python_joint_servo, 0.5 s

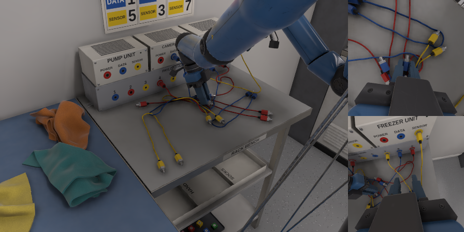R joints 1 3 120 0 -91 -1, 544 -224 183, 53 0 -85, 0 -100 0, 32. L joints -22 42 34 17 -93 -136, 523 -32 27, -38 -17 -91, -41 91 0, 18. Torso joints 777. Base. Camera -162 613 629, 65 -48 -59, -58 -82 2
right.servo_j([0.022, 0.060, 2.087, 0.008, -1.589, -0.016])
right.gripper.move(0.032)
left.servo_j([-0.378, 0.727, 0.595, 0.304, -1.629, -2.368])
left.gripper.move(0.018)
torso.move(0.777)
base.move(0.000, 0.000, 0.000)

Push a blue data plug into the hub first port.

left.servo_j([-0.329, 0.533, 1.244, 0.423, -1.928, -1.859])
left.gripper.move(0.000)
